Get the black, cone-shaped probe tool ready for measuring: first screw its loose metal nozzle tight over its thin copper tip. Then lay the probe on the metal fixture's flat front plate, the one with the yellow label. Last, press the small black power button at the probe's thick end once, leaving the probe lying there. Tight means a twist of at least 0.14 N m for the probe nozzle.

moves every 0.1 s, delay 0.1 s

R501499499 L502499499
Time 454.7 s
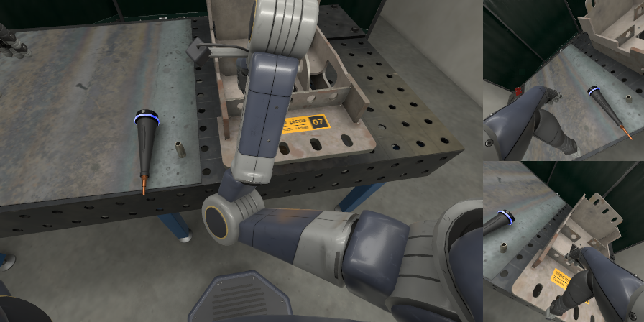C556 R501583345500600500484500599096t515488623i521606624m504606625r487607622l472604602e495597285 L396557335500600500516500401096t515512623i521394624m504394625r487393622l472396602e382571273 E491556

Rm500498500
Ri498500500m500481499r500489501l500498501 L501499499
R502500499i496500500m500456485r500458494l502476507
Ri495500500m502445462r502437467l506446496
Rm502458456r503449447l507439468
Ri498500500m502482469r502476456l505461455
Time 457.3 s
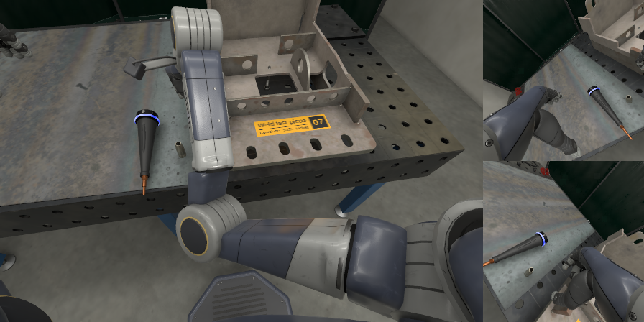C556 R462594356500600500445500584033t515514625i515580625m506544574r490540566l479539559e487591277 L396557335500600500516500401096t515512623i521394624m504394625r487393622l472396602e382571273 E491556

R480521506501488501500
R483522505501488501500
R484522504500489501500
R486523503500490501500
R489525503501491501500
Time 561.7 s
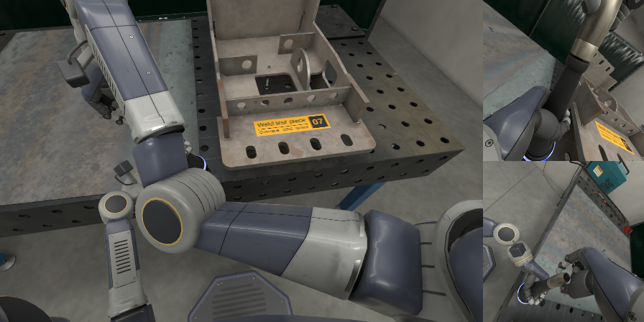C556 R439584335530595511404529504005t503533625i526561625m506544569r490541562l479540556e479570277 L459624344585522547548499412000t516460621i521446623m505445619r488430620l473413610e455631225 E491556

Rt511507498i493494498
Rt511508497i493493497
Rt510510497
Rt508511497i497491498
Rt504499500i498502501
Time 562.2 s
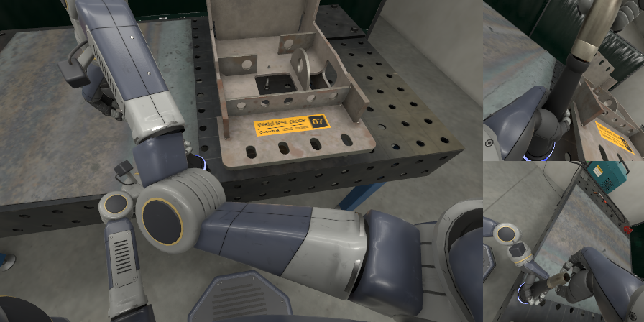C556 R439584335530595511404529504010t514529625i516565625m506544569r490541562l479540556e479570277 L459624344585522547548499412000t516460621i521446623m505445619r488430620l473413610e455631225 E491556

Rt502496500i499504501
Rt501495500i500505500
R501500499t496497499i504503499
Rt488501499i510500499
Rt483505500i514495500
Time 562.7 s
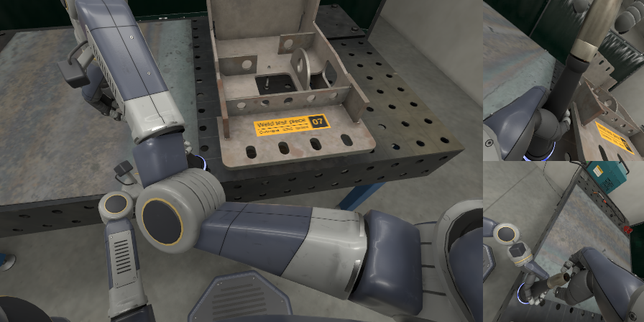C556 R439584335530595511404529504017t512525624i519570625m506544569r490541562l479540556e479570277 L459624344585522547548499412000t516460621i521446623m505445619r488430620l473413610e455631225 E491556

Rt485508500i513493500
Rt494509500i506492500
Rt503510500i499490499
Rt508511500i494489498
Rt510507500
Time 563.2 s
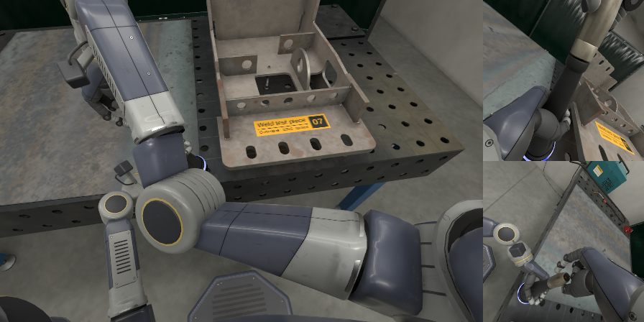C556 R439584335530595511404529504002t500535625i530560625m506544569r490541562l479540556e479570277 L459624344585522547548499413000t516460621i521446623m505445619r488430620l473413610e455631225 E491556

Ri495494498
Rt509505499
Rt510505498i495494497
Rt511505498i493494497
Rt512506498i493494497
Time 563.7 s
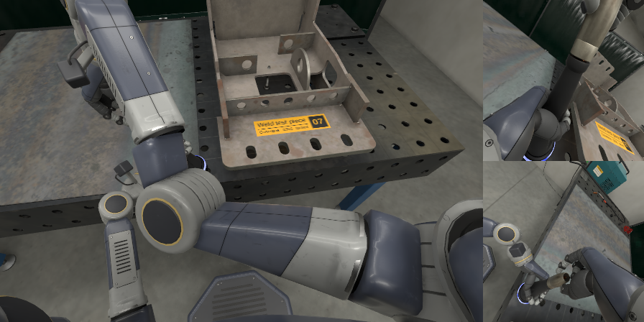C556 R439584335530595511404529504005t503533624i526561626m506544569r490541562l479540556e479570277 L459624344585522547548499412000t516460621i521446623m505445619r488430620l473413610e455631225 E491556

Rt513508498i493493498
Rt512510497i494492497
Rt510511497
Rt504500500i497501500
Rt502498500i499503500
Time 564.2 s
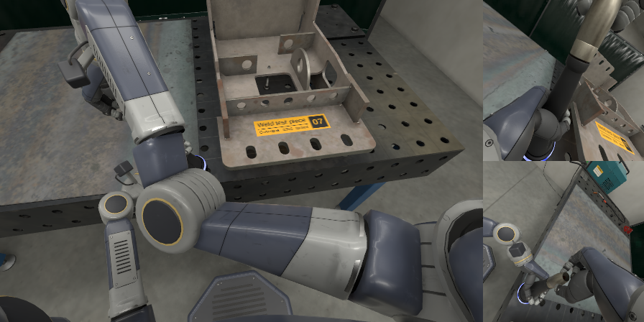C556 R439584335530595511404529504011t516529625i515565625m506544569r490541562l479540556e479570277 L459624344585522547548500413000t516460621i521446623m505445619r488430620l473413610e455631225 E491556

Rt501496500i499505500
Rt498497499i501504499
Rt491499500i507501500
Rt485503500i514496500
Rt484507500i515493500
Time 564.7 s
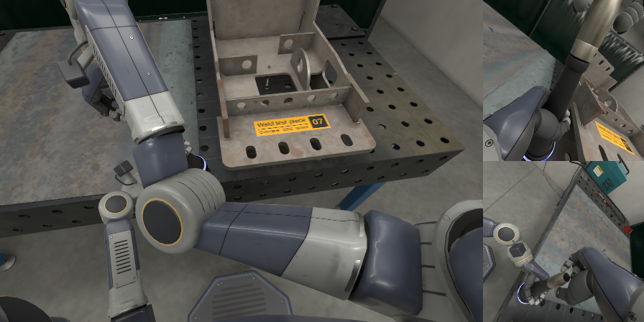C556 R439584335530595511404529504017t511525625i519570625m506544569r490541562l479540556e479570277 L459624344585522547548499413000t516460621i521446623m505445619r488430620l473413610e455631225 E491556

Rt490508500i509492500
Rt499510499i501491499
Rt507511499i496490498
Rt509511499i494490498
Rt509505500i496494499
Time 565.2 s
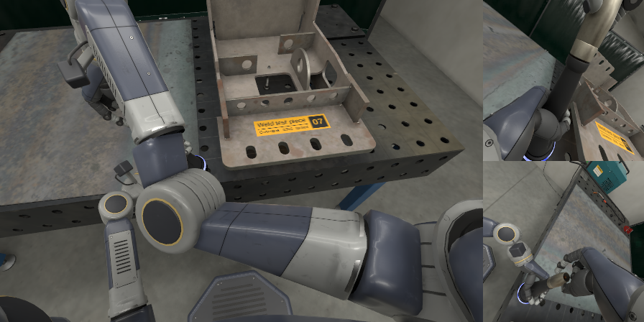C556 R439584335530595511404529504001t501536624i529559625m506544569r490541562l479540556e479570277 L459624344585522547548499413000t516460621i521446623m505445619r488430620l473413610e455631225 E491556

Ri495494498
Rt510505499i495495497
Rt511505498i494495497
Rt512506498i494495498
Rt512507498i493494498
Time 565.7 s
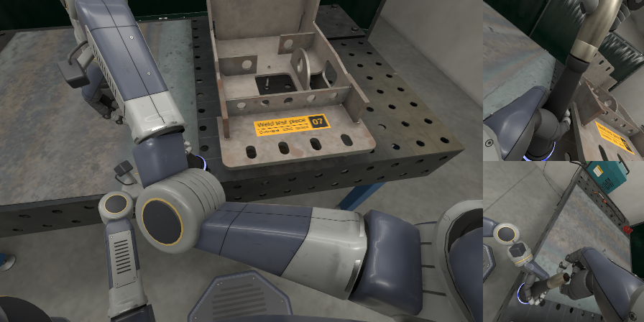C556 R439584335530595511404529504006t505532625i524562625m506544569r490541562l479540556e479570277 L459624344585522547548499412000t516460621i521446623m505445619r488430620l473413610e455631225 E491556

Rt512508497i494493497
Rt511510497i495492497
hold
Rt504499500i498502500
Rt502496499i498505500
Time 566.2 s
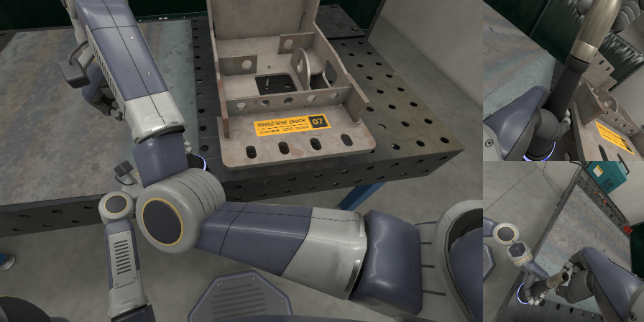C556 R439584335529595511404529504011t515529625i515565625m506544569r490541562l479540556e479570277 L459624344585522547549500413000t516460621i521446623m505445619r488430620l473413610e455631225 E491556

Rt501496500i499505500
R501500499t495498500i505502500
Rt488502500i512498500
Rt483506500i515494500
Rt487508500i512492500
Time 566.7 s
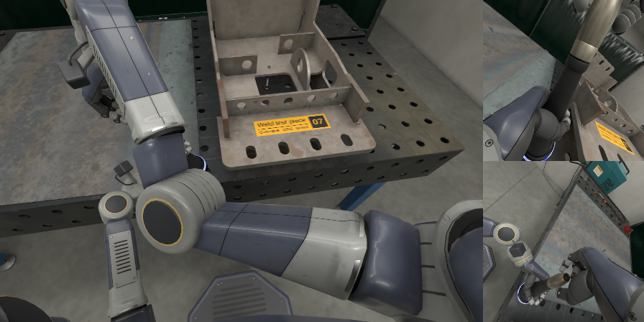C556 R439584335530595511404529504015t508526625i523569626m506544569r490541562l479540556e479570277 L459624344585522547548499413000t516460621i521446623m505445619r488430620l473413610e455631225 E491556

Rt495509500i504492500
Rt504510499i498490498
Rt508511499i494489498
Rt509506500i495493498
Rt508505500
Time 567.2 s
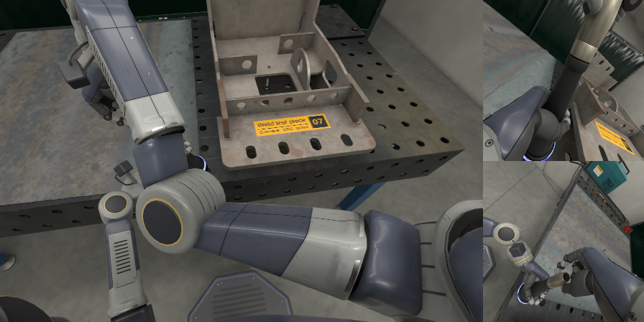C556 R439584335530595511404529504000t501536624i529559625m506544569r490541562l479540556e479570277 L459624344585522547548499413000t516460621i521446623m505445619r488430620l473413610e455631225 E491556

Rt509505500i496495498
Rt509505499i495495498
Rt510505498i495495497
Rt510506498i494494497
Rt510507498i495494497
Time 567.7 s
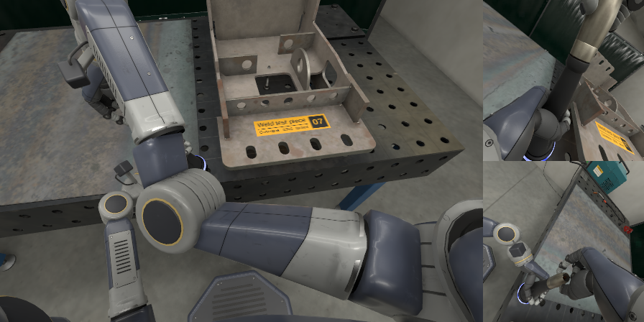C556 R439584335530595511404529504006t505532625i525562625m506544569r490541562l479540556e479570277 L459624344585522547548499412000t516460621i521446623m505445619r488430620l473413610e455631225 E491556

Rt509508498i495493498
Rt509509498
Rt502499500i498502500
Rt500497500i500504500
Rt499496500i501505500
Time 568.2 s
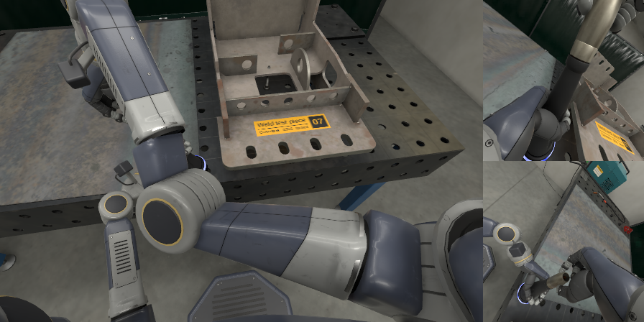C556 R439584335529595511404529504011t510529625i519566626m506544569r490541562l479540556e479570277 L459624344585522547548499413000t516460621i521446623m505445619r488430620l473413610e455631225 E491556

Rt497498500i503503500
Rt493501500i507499500
Rt490504500i510495500
Rt490506500i509494500
Rt496507499i505494499
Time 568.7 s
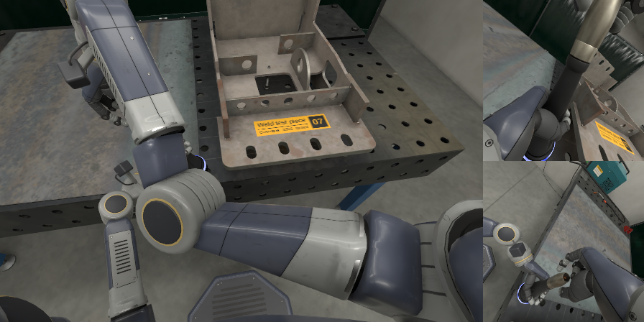C556 R439584335530595511404529504010t499529625i530565626m506544569r490541562l479540556e479570277 L459624344585522547548499412000t516460621i521446623m505445619r488430620l473413610e455631225 E491556

Rt503509499i499492499
Rt508511499i494490498
Rt508509499i494490498
Rt508505500i495494498
hold
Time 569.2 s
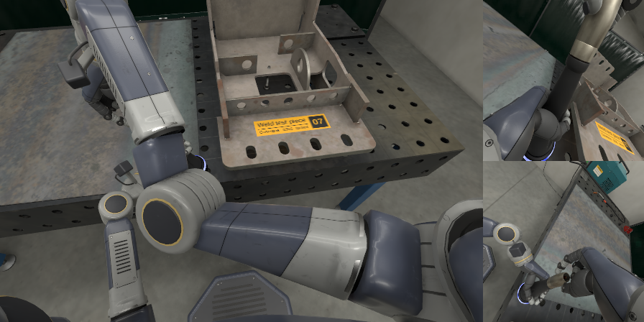C556 R439584335530595511404529504000t501536624i528559625m506544569r490541562l479540556e479570277 L459624344585522547548499413000t516460621i521446623m505445619r488430620l473413610e455631225 E491556

Rt508505500
Ri497494498
Rt508506499i497494498
hold
Rt508506499i497494498
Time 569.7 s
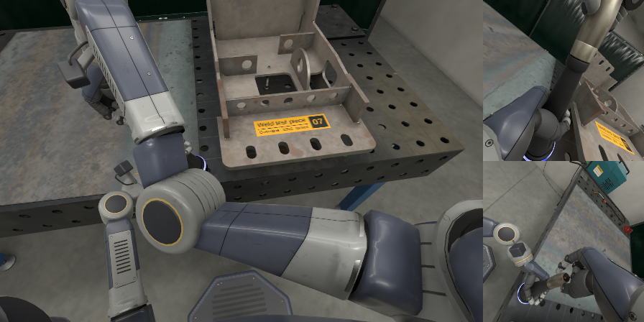C556 R439584335530595511404529504003t502534625i527560626m506544569r490541562l479540556e479570277 L459624344585522547548499412000t516460621i521446623m505445619r488430620l473413610e455631225 E491556

hold
hold
Rt504506499i499495498
Rt499500500i502501500
Rt497497500i504504500
Rt499496500i501505500
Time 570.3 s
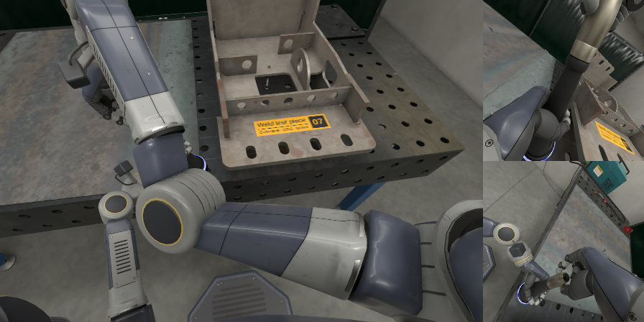C556 R439584335530595511404529504004t503533624i527561625m506544569r490541562l479540556e479570277 L459624344585522547548499412000t516460621i521446623m505445619r488430620l473413610e455631225 E491556

Rt504494500i496506500
Rt510494500i490506500
Rt512495500i488505500
Rt499501500i501499500
Rt499500500i501499500m500500503r500500502l500500502
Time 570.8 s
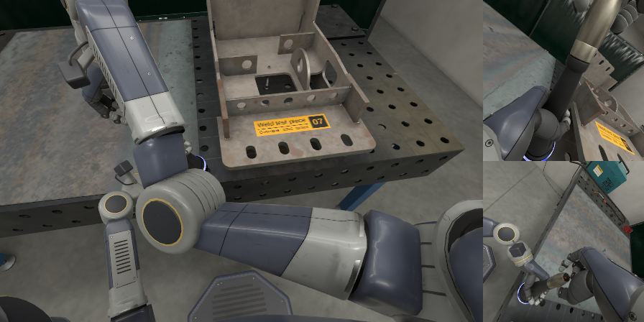C556 R439584335530595511404529504016t510526625i520570626m506544569r490541562l479540556e479570277 L459624344585522547548499412000t516460621i521446623m505445619r488430620l473413610e455631225 E491556

Rt504498500i497500500m500500505l500499503
hold
Rt505507500i494498500r500499503l500499502
Rt502506500i498495500
Rt500506500i499494500
